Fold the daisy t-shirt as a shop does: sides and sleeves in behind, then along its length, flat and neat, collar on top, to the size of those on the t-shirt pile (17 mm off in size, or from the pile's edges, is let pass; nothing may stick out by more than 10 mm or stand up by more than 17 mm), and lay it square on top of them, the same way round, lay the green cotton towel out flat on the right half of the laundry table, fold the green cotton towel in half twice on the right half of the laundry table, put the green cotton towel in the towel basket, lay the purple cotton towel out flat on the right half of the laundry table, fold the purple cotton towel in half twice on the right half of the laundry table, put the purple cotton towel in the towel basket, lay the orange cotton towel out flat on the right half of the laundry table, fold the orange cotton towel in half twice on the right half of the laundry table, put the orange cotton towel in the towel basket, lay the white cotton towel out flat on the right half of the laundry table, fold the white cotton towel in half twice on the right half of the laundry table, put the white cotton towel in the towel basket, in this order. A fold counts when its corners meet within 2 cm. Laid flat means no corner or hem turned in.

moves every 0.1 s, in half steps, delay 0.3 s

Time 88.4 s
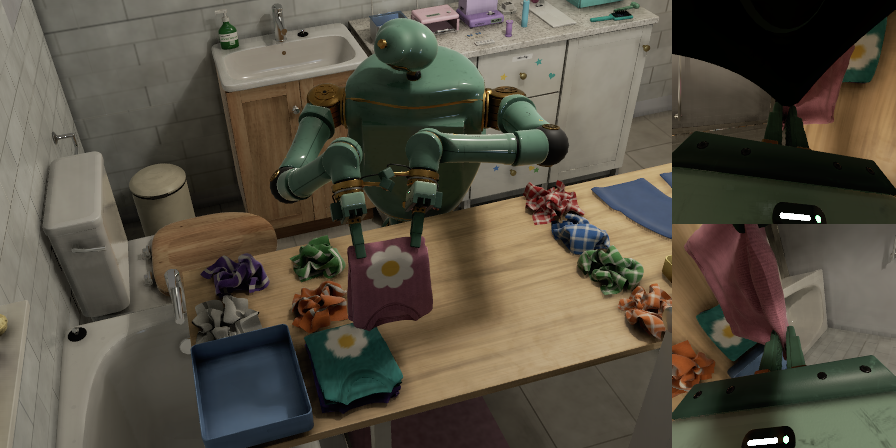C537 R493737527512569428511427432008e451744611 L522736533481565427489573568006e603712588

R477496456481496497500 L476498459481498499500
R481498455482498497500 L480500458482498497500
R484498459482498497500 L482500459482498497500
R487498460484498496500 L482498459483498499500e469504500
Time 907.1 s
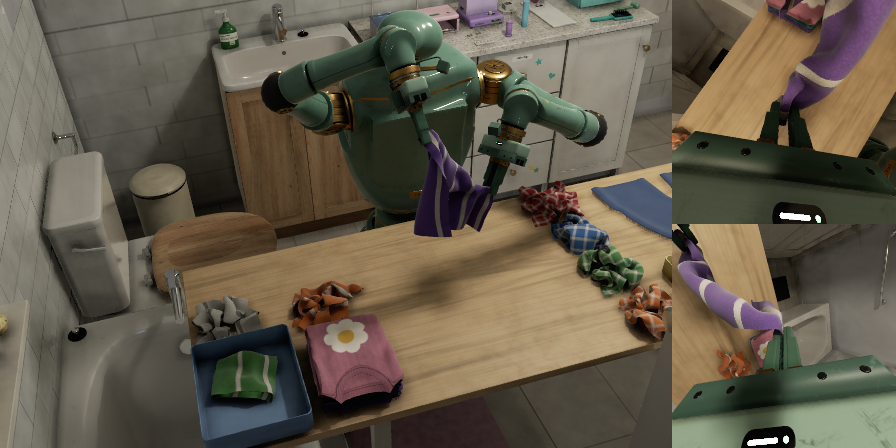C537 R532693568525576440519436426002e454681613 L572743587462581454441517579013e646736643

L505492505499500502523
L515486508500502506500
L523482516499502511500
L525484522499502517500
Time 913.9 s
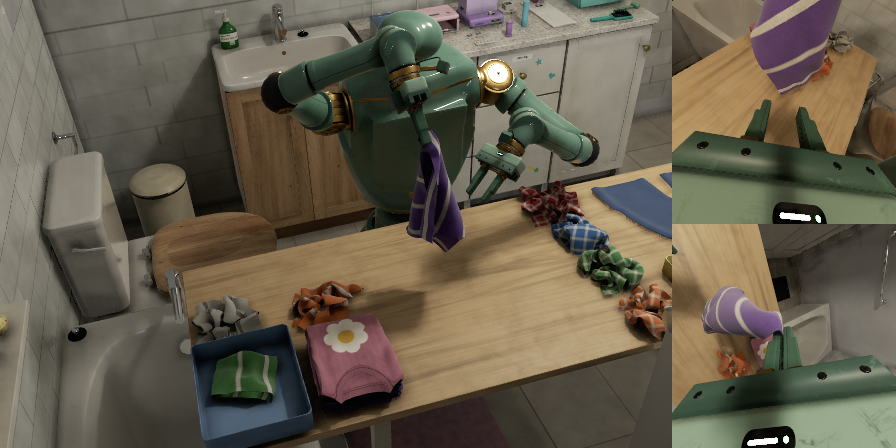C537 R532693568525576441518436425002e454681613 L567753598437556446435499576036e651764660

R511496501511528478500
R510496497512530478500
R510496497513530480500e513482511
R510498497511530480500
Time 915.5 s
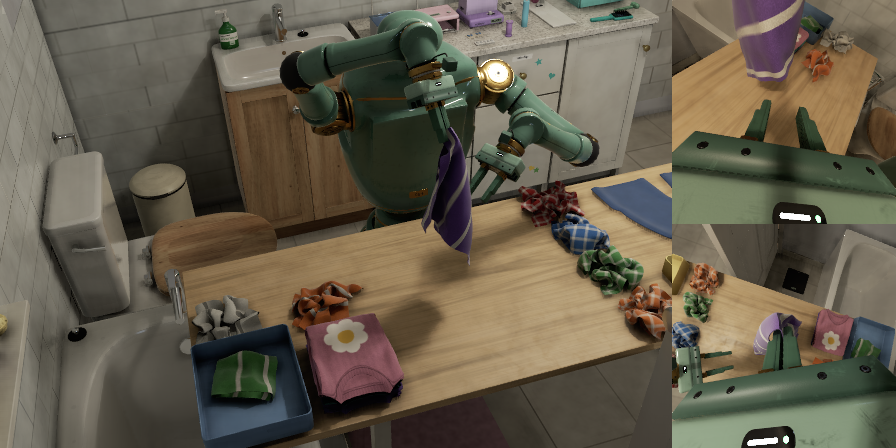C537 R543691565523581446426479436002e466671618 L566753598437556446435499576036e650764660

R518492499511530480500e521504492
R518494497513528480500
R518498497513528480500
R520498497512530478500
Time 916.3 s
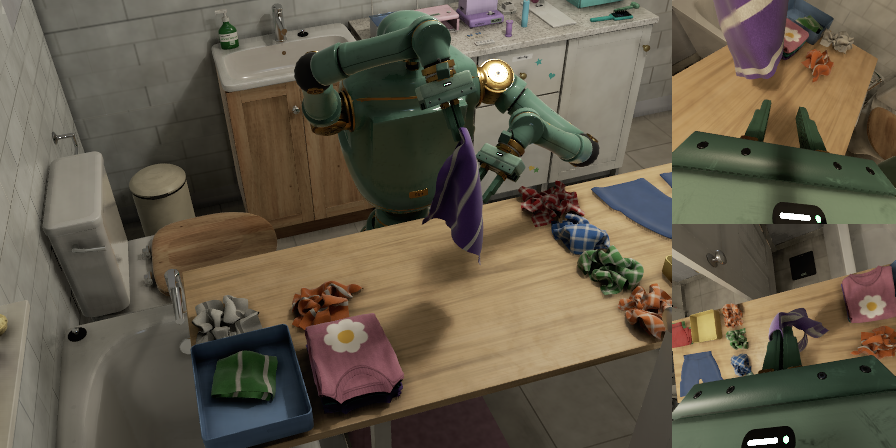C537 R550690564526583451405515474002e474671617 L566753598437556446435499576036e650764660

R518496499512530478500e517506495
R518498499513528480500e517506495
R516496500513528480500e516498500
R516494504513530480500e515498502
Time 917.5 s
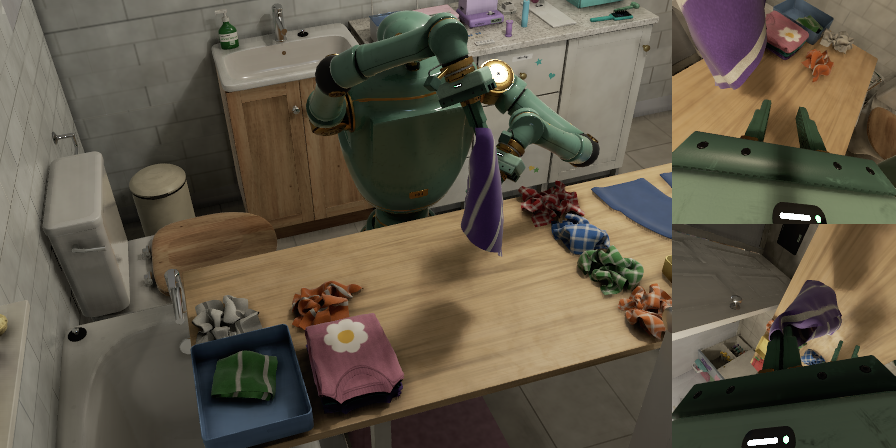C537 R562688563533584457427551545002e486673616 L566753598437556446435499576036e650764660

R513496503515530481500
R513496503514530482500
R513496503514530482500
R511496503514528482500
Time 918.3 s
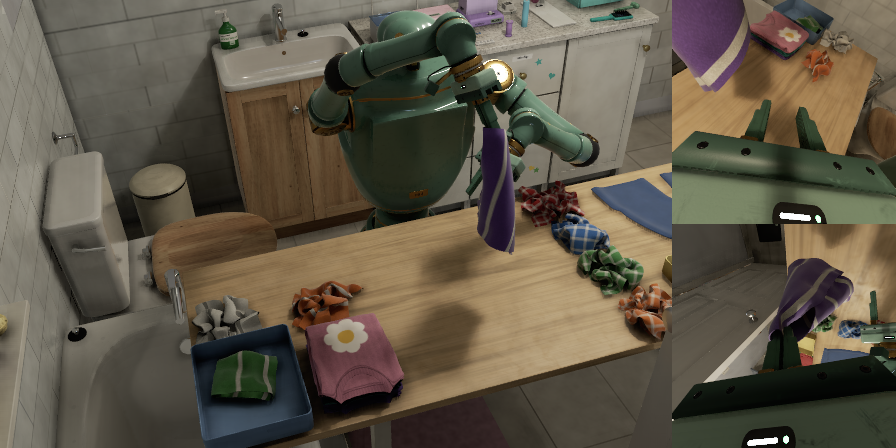C537 R568687563537584460471552581002e491674617 L566753598437556446435499576036e650764660

R501498502500500500500
hold
hold
hold
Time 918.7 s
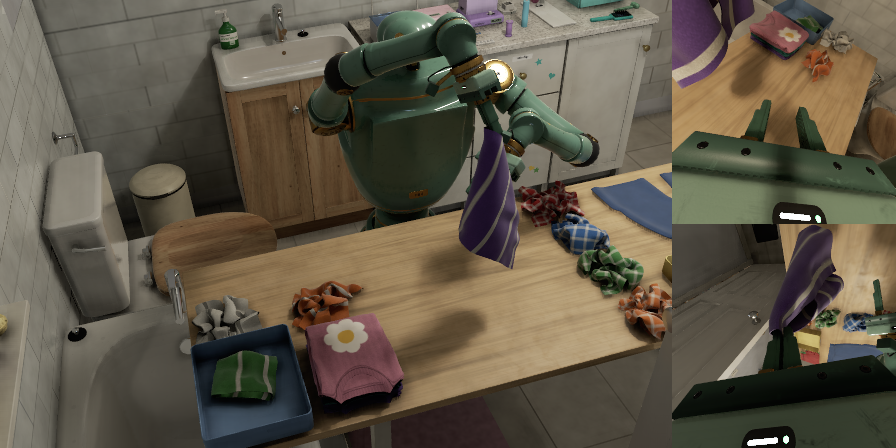C537 R569687563538583460475551582002e491673617 L566753598437556446435499576036e650764660

hold
hold
hold
hold
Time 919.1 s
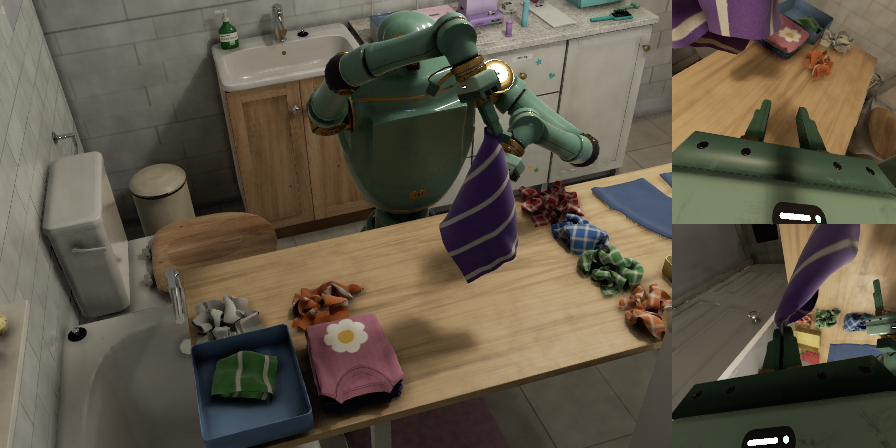C537 R569687563538583460475551582002e491673617 L566753598437556446435499576036e650764660

hold
hold
hold
hold
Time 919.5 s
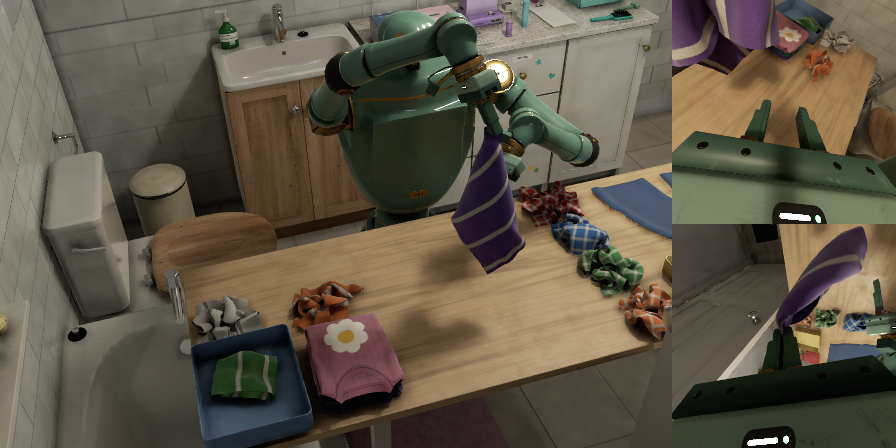C537 R569687563538583460475551582002e491673617 L566753598437556446435499576036e650764660

hold
hold
hold
hold
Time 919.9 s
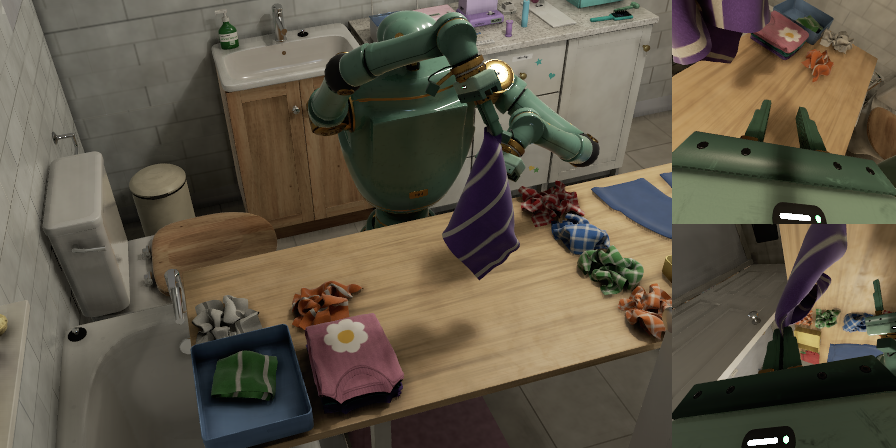C537 R569687563538583460475551582002e491673617 L566753598437556446435499576036e650764660

hold
hold
hold
hold
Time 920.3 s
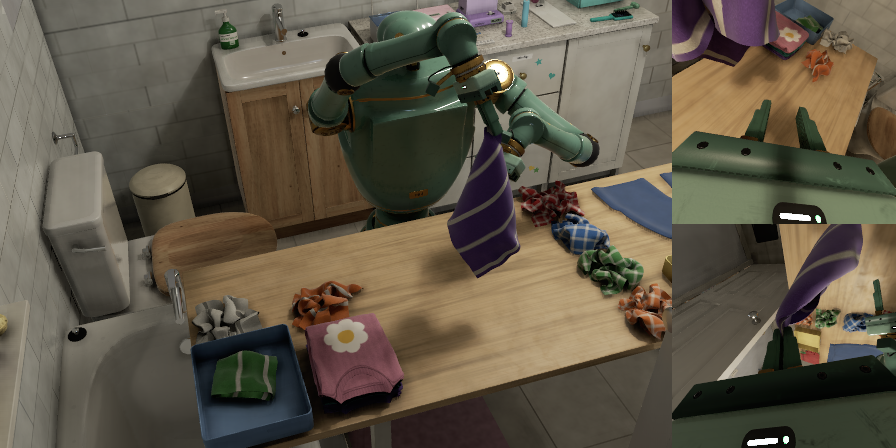C537 R569687563538583460475551582002e491673617 L566753598437556446435499576036e650764660

hold
hold
hold
hold
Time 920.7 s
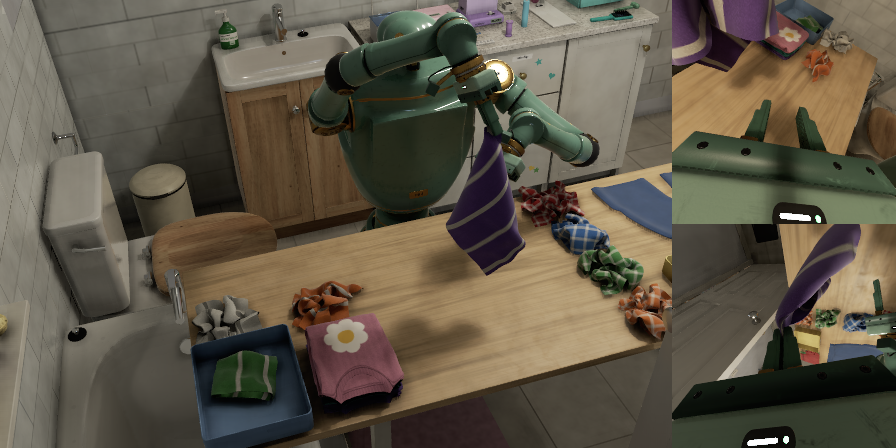C537 R569687563538583460475551582002e491673617 L566753598437556446435499576036e650764660

hold
hold
hold
hold
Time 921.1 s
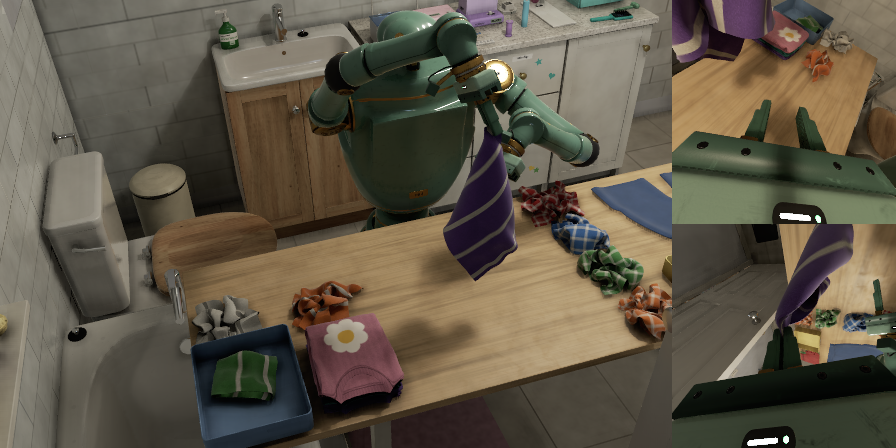C537 R569687563538583460475551582002e491673617 L566753598437556446435499576036e650764660

hold
hold
hold
hold
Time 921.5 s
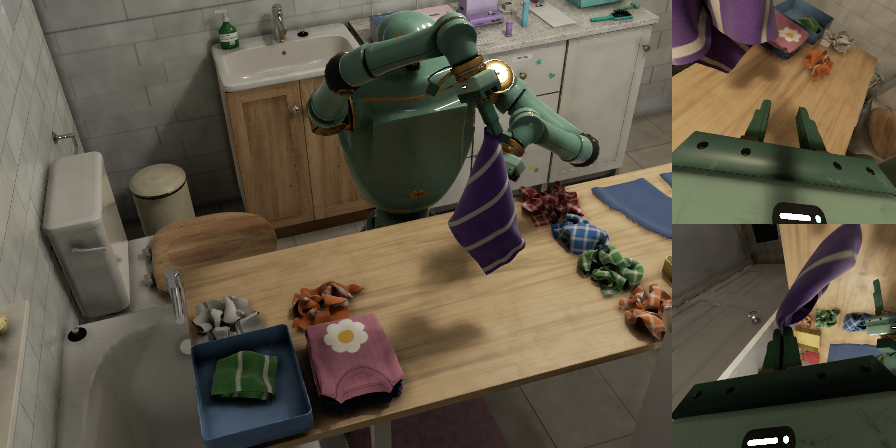C537 R569687563538583460475551582002e491673617 L566753598437556446435499576036e650764660

hold
hold
hold
hold
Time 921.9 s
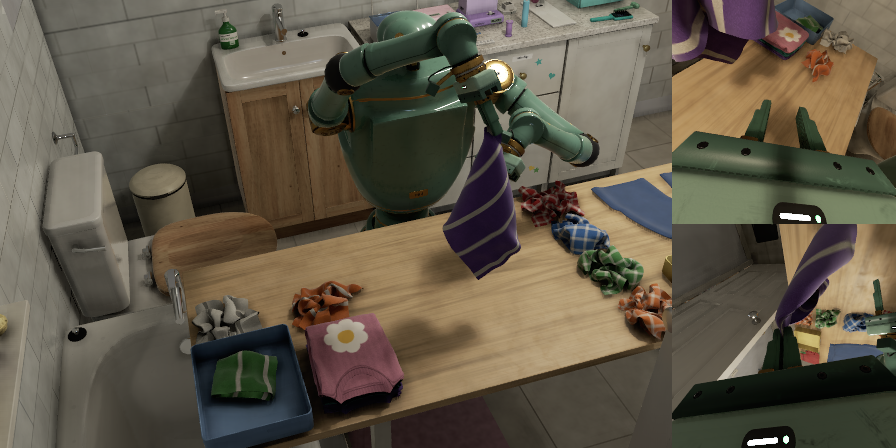C537 R569687563538583460475551582002e491673617 L566753598437556446435499576036e650764660

hold
hold
hold
hold
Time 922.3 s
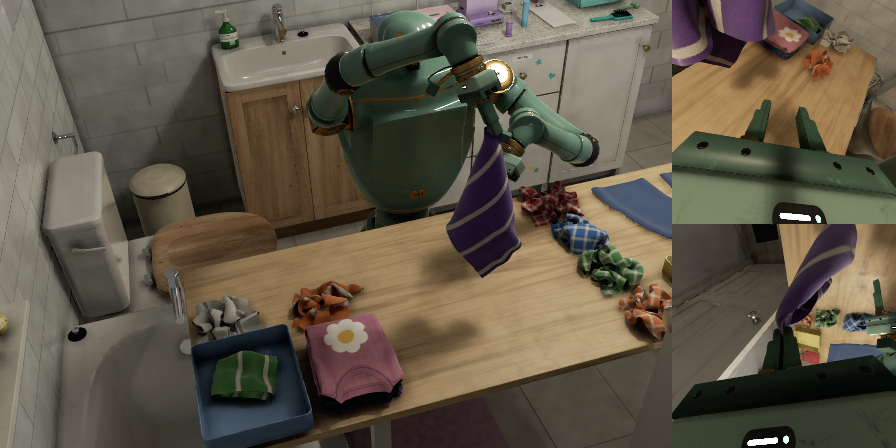C537 R569687563538583460475551582002e491673617 L566753598437556446435499576036e650764660

hold
hold
hold
hold
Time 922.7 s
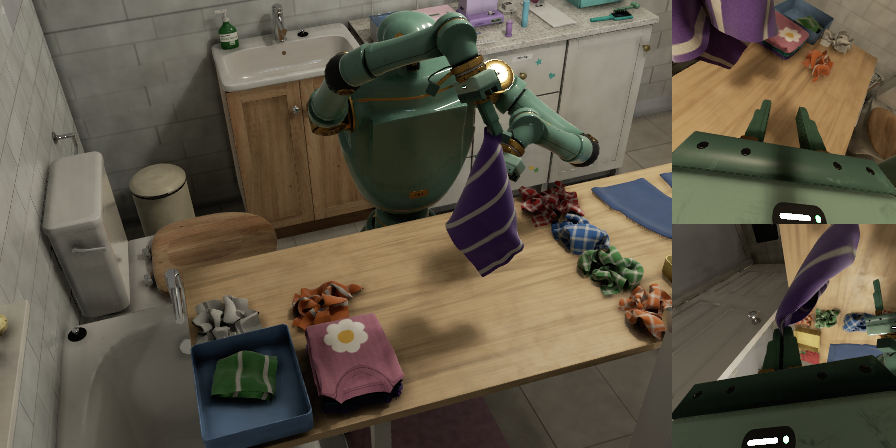C537 R569687563538583460475551582002e491673617 L566753598437556446435499576036e650764660

hold
hold
hold
hold
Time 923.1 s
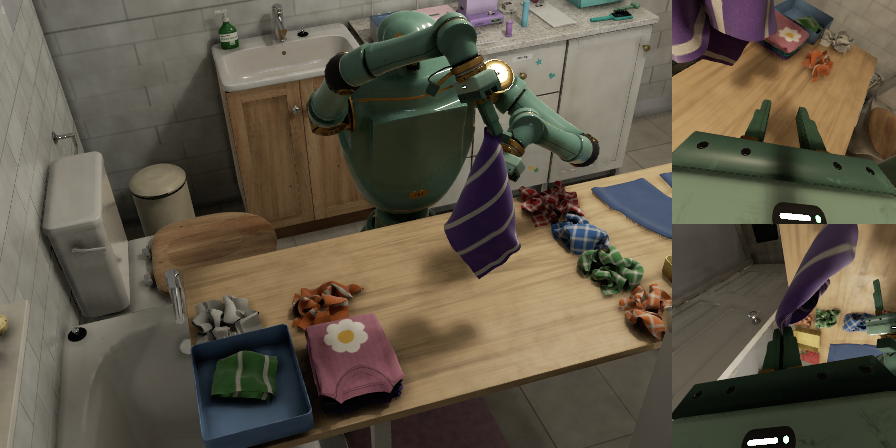C537 R569687563538583460475551582002e491673617 L566753598437556446435499576036e650764660

hold
hold
hold
hold
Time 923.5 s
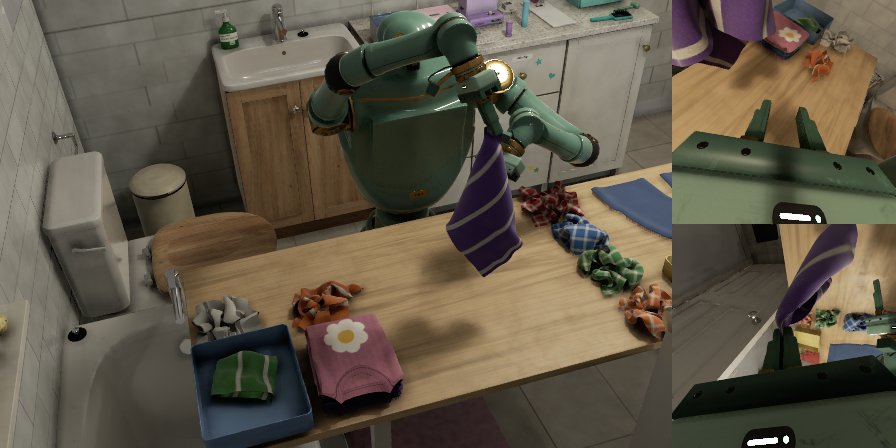C537 R569687563538583460475551582002e491673617 L566753598437556446435499576036e650764660

hold
hold
hold
hold
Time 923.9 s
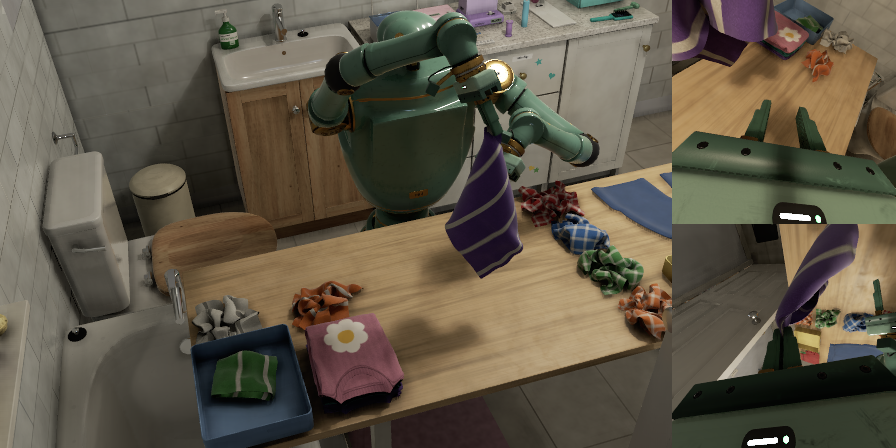C537 R569687563538583460475551582002e491673617 L566753598437556446435499576036e650764660

hold
hold
hold
hold
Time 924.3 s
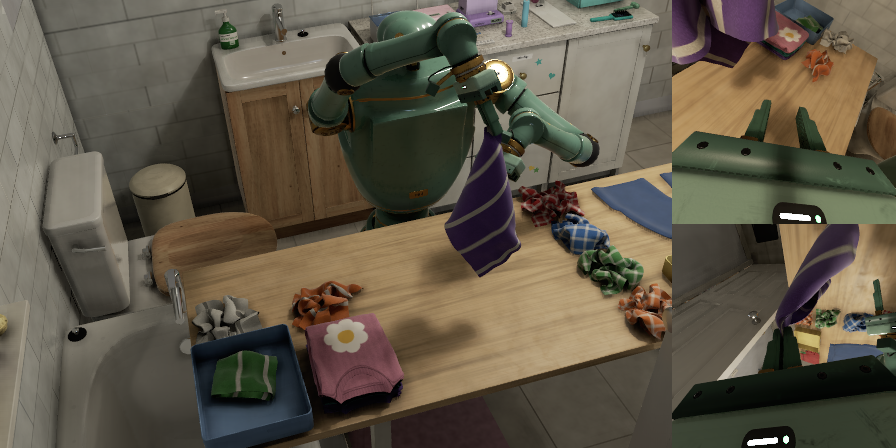C537 R569687563538583460475551582002e491673617 L566753598437556446435499576036e650764660

hold
hold
hold
hold
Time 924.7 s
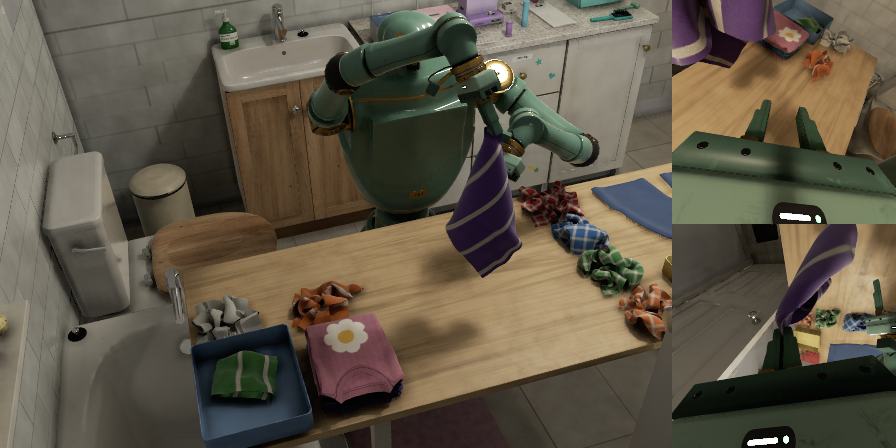C537 R569687563538583460475551582002e491673617 L566753598437556446435499576036e650764660

hold
hold
hold
hold
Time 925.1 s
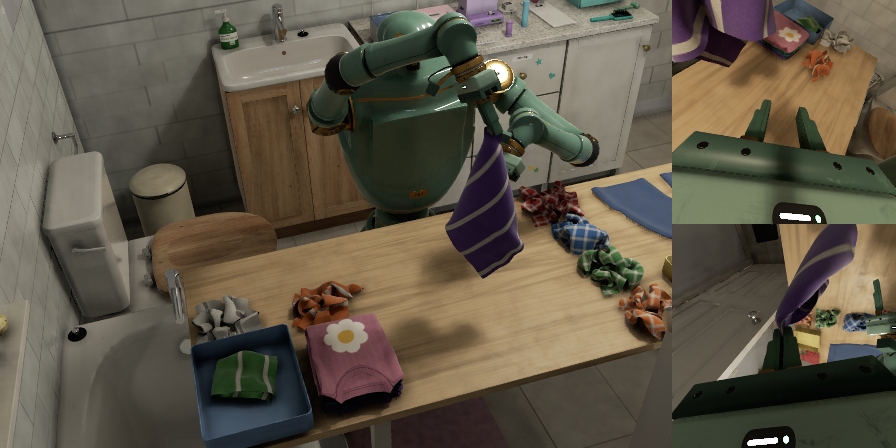C537 R569687563538583460475551582002e491673617 L566753598437556446435499576036e650764660

hold
hold
hold
hold
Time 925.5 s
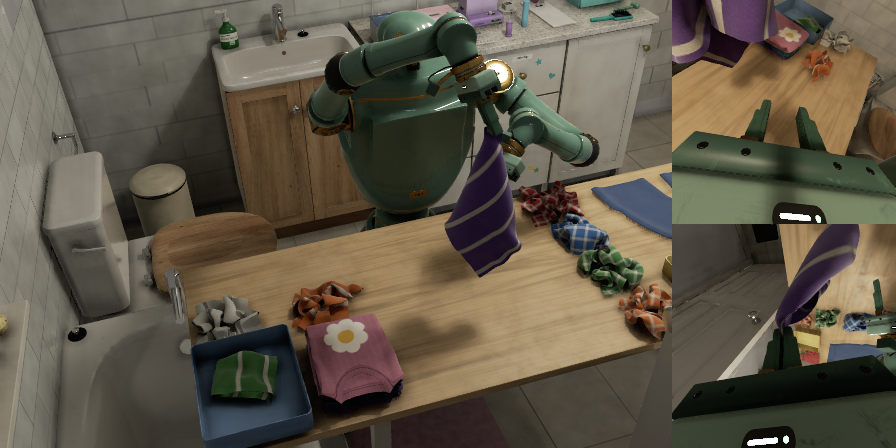C537 R569687563538583460475551582002e491673617 L566753598437556446435499576036e650764660

R496498501497494505500 L502498501
R492498500494486510500 L507496502498502501500
R489500499491478513500 L509496504
R487500497488472516500 L511498503499502502500
R485500498486470518500 L511496501499502502500
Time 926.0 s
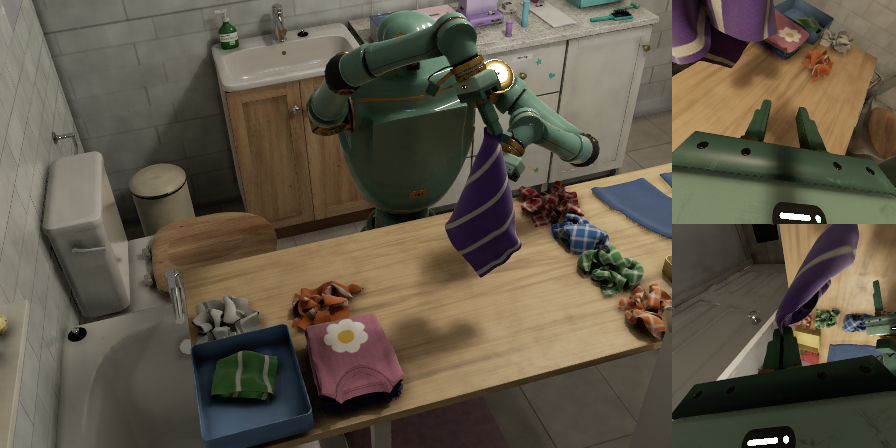C537 R568687563538584460473551582002e491673617 L567753598437556446435499576036e651764660

R485498500487470520500 L511496501499502502500
R484498502487468520500 L511498501499504502500
R484498502487468520500 L513498503
R484500502486470518500 L513498503498502501500
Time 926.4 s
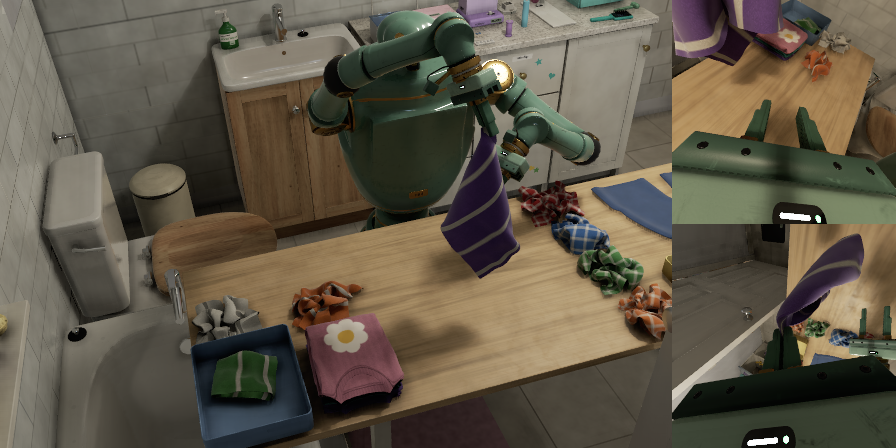C537 R566687563536585460453553570002e490674616 L569752598435555447436499577036e652764662

R487500504486470518500 L511498501498502501500
R487498504486470518500 L509496502499502502500
R487500504487470520500 L509496504499504502500
R485500504487468520500 L511496503
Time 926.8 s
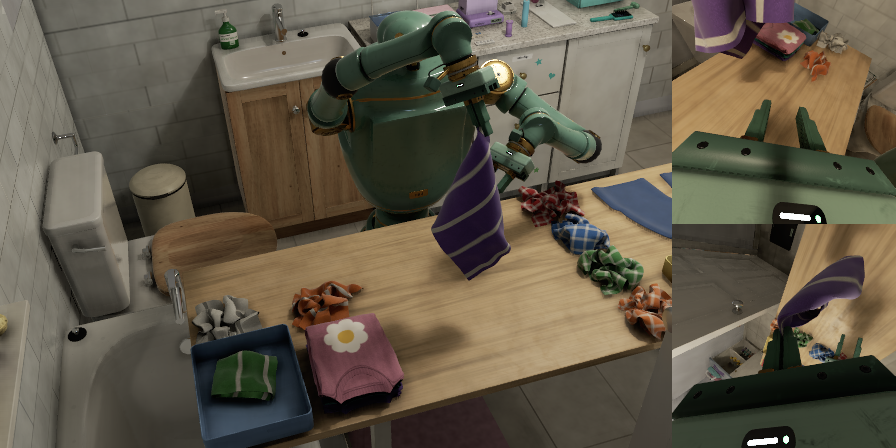C537 R563687563532586460431550551002e489675615 L572752598434553448438499578036e654764665

R484500502488470518500 L511496501498502501500
R486500502488470518500 L508496500498502501500
R486500502487470520500 L509496502499504502500
R487502504487470520500 L509496502
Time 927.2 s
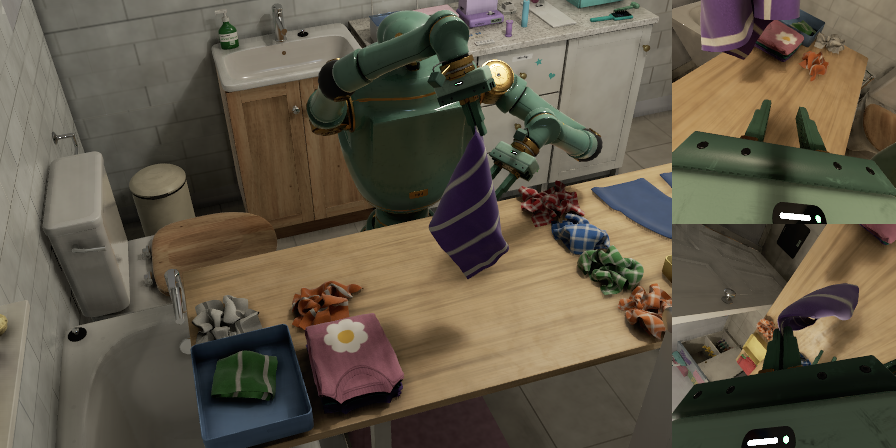C537 R560688563529586458414543528002e487676614 L574752599432552449439499580036e655764667

R487502504486470518500 L509496502499502502500
R484500502486468518500 L509496502498502501500
R485498504486468518500 L509498502498502501500
R483498507486470518500 L509498502499504502500
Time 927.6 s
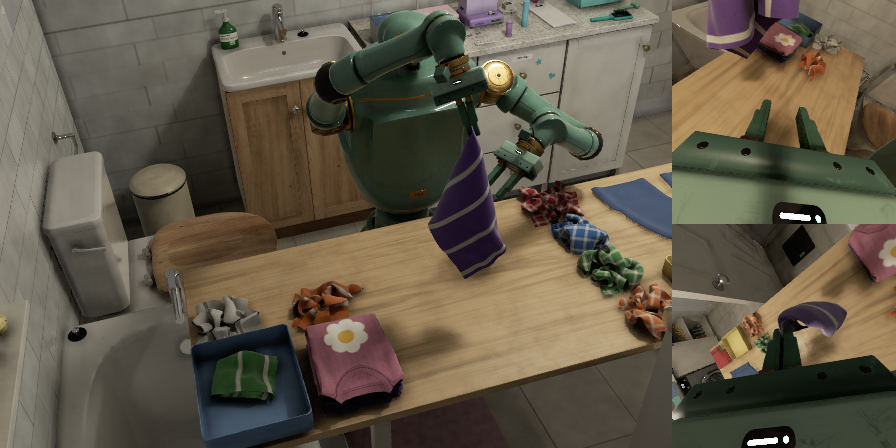C537 R557688564527586457405532505002e485677613 L576751599430551450441499581036e656764669

R483500507486470518500 L507498502
R481500507486470518500 L507496502
R481500507486470518500 L506498500498502501500
R482500509486468518500 L507498502498504501500
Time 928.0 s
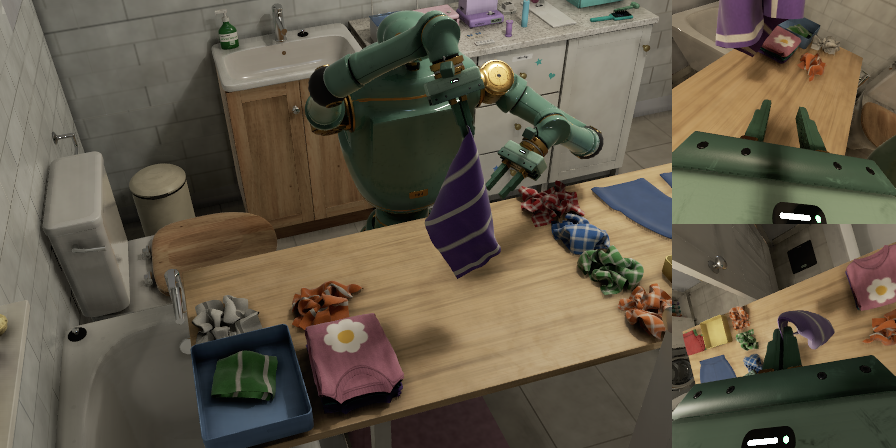C537 R553688564525585454404518480002e481678611 L578751599428549450443500582036e657765671

R482502509487468520500 L507498502499504502500
R481502507487470520500 L509496502
R481502507486470518500 L507496502499502502500
R482502509488470518500 L505496503
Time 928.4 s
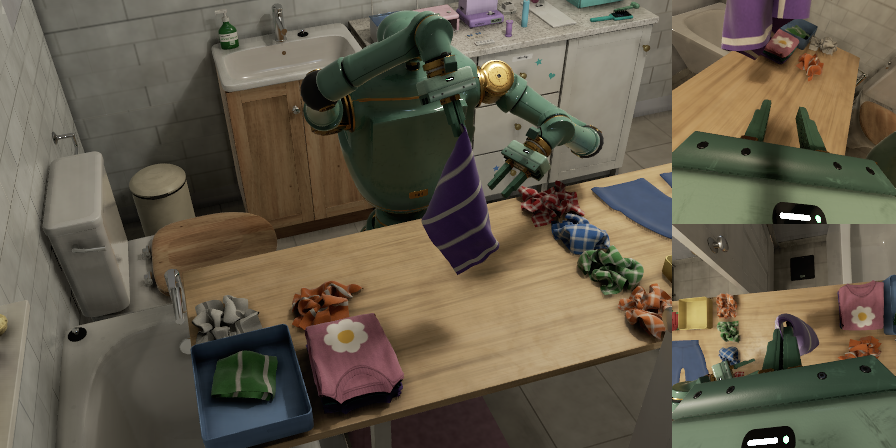C537 R550688566525584451410502457002e476679610 L579750599427548451444500583036e657765672

R482502511488470518500 L504498501500502500500
R484500511486468518500 L504498501500504500500
R486498510486470518500 L504498501499504502500
R490500509486470518500 L504498501
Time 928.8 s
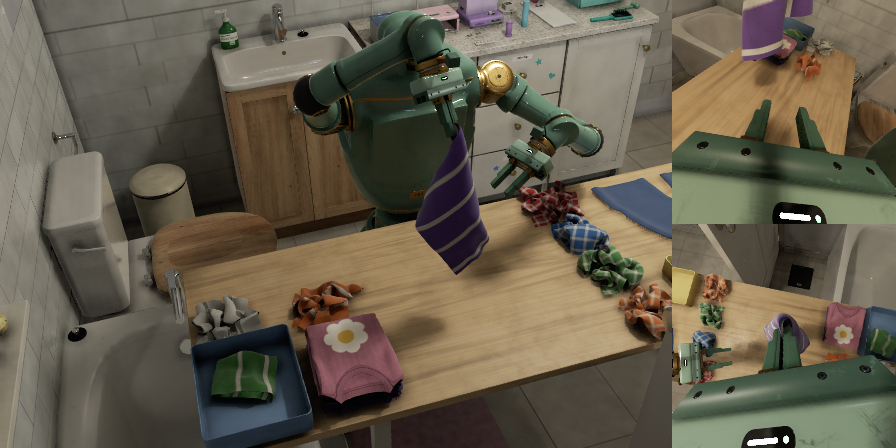C537 R546689567525582449423485438002e472681608 L581750599426547452446500584036e658765673

R492500508486470518500 L506498500499502502500
R494500508486470518500
R494500508487468520500 L504498499498502501500
R494500510485470521500 L504496499499504502500
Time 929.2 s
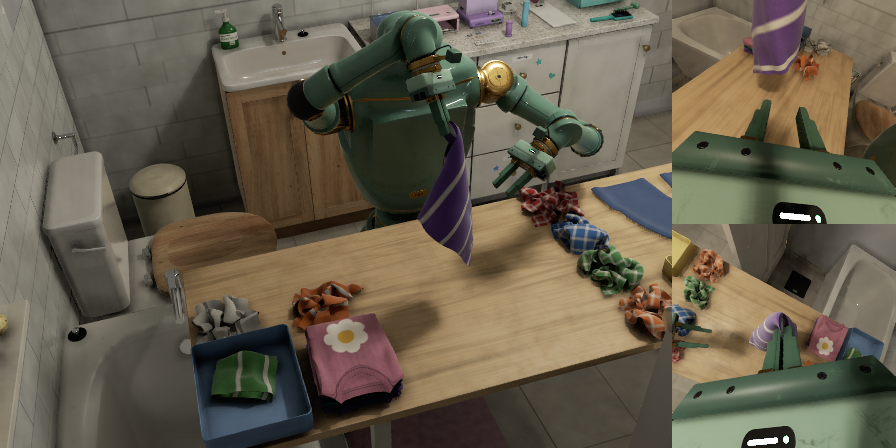C537 R543689569525580446442468425002e468684607 L582749599424546454448499585036e658765674

R497500511485472519500 L506496498499506502500
R497500511485472519500 L507496496499506502500
R497500511485470519500 L507494496499506502500
R499500511485470519500 L507494494499504502500
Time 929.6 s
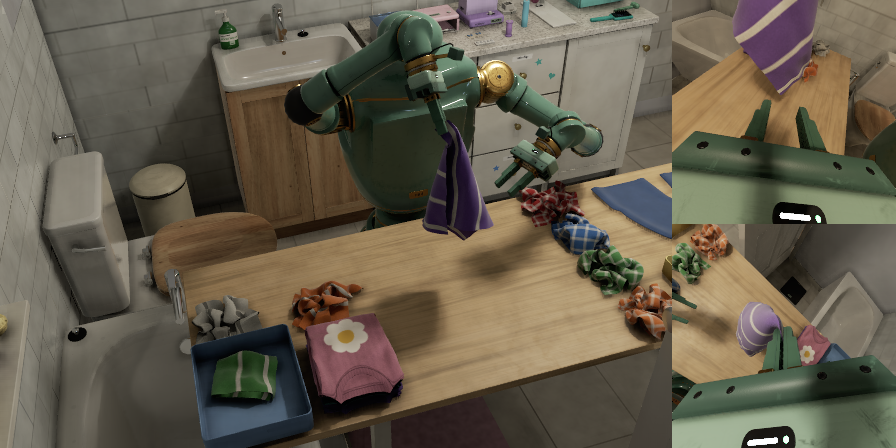C537 R542689571526579444466453418002e467686606 L583749599422544455449499586036e658765674

R499500511485472521500 L507496494497504503500
R499500511485472521500 L507496494497506503500
R501500510485470519500 L507496490499506502500
R498500507485472519500 L505496488499504502500
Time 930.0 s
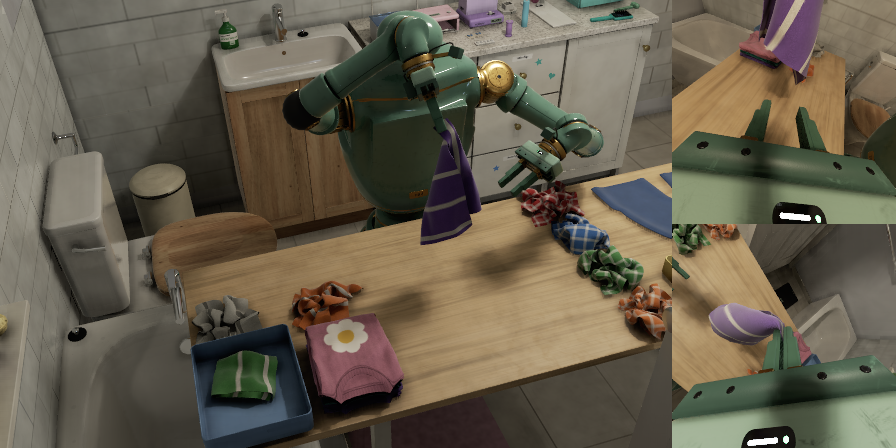C537 R541689573528575441495440421002e466689604 L585748597420542458453500588036e657766674

R497500505486472518500 L506496490499504502500
R497500505488478516500 L506496492499504502500
R497500505491486511500 L502496493
R499498502495492505500 L501498496
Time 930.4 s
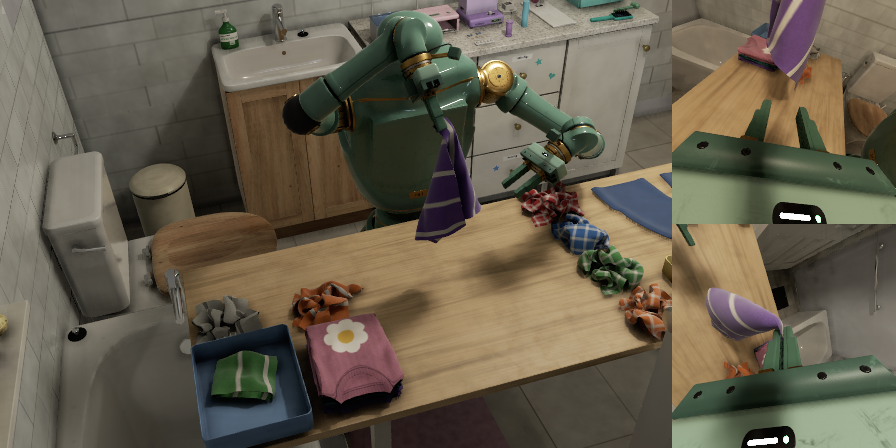C537 R541690574530573439517433428002e466691603 L586748595417540460456500590036e656766672

R499498502 L500498500500500500500
hold
hold
hold
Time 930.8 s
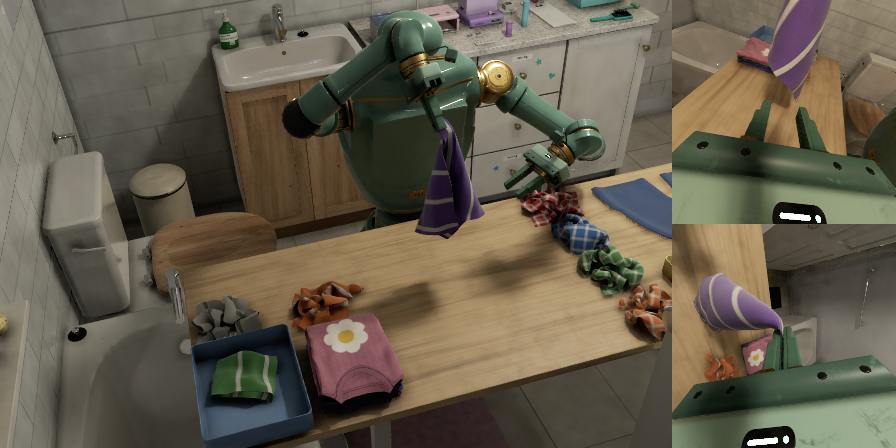C537 R541690575531572438532430436002e465692602 L587747594416539462458500591036e656766671

hold
hold
hold
hold
